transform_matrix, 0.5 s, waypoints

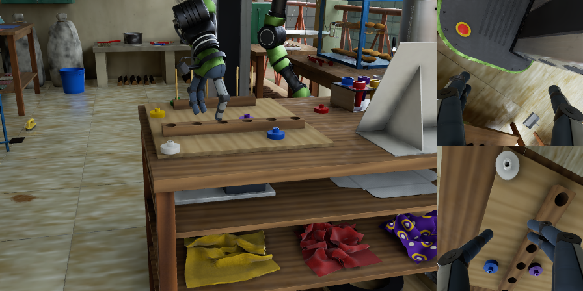R 607 -564 894, -3 0 -100, -100 -6 3, 57, tips 0 -37 145, 12 36 146, -12 36 146. L 37 206 525, -38 -14 -91, -86 -31 41, 126, tips 0 75 145, 12 -74 147, -12 -74 146. Base. Camera 1486 -1169 1179, -76 55 -33, 58 81 1
right matrix: 0.064 -0.998 -0.027 0.607 -0.998 -0.065 0.004 -0.564 -0.005 0.026 -1.000 0.894; gripper: 0.057; thumb: 0.000 -0.037 0.145; index: 0.012 0.036 0.146; middle: -0.012 0.036 0.146
left matrix: 0.344 -0.858 -0.381 0.037 -0.939 -0.315 -0.139 0.206 -0.001 0.406 -0.914 0.525; gripper: 0.126; thumb: 0.000 0.075 0.145; index: 0.012 -0.074 0.147; middle: -0.012 -0.074 0.146
base: 0.000 0.000 0.000

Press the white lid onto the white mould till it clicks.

right matrix: -0.183 -0.983 -0.004 0.611 -0.983 0.183 -0.002 -0.675 0.003 0.004 -1.000 0.860; thumb: 0.000 -0.038 0.145; index: 0.012 0.036 0.147
left matrix: 0.344 -0.858 -0.381 0.037 -0.939 -0.315 -0.140 0.206 0.000 0.406 -0.914 0.526
base: 0.000 0.001 0.001
